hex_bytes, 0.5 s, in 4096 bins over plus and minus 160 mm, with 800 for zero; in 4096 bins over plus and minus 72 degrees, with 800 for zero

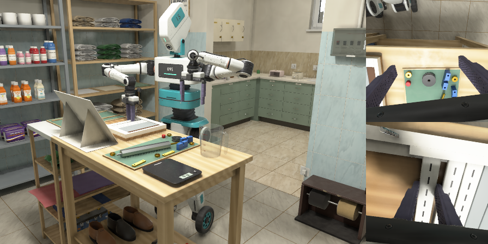R -338 534 1970, -1 100 0, 70 0 -72, 32. L 57 357 1765, 0 100 0, 82 0 -57, 128. Base. Camera 572, 0 26 96, 100 -1 0

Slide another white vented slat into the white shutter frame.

7FE7D48008047FF803A20800800800800800800000800800800
